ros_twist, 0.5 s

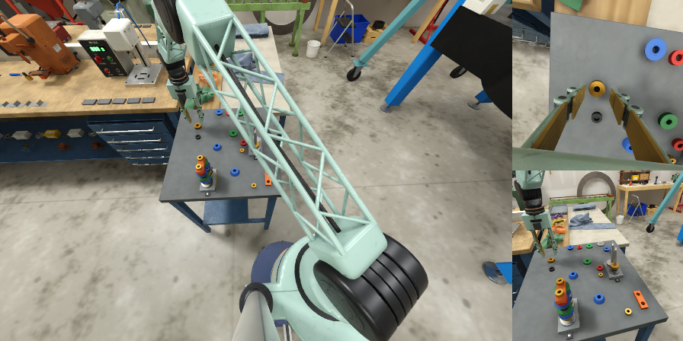R 863 532 72, -1 0 -100, 0 -100 0, 59. Camera 48 206 793, 51 -3 -86, -5 -100 0

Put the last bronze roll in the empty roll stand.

twist: {linear: {x: 0.000, y: 0.002, z: -0.029}, angular: {x: 0.00, y: 0.00, z: 0.00}}
gripper: {position: 0.059}
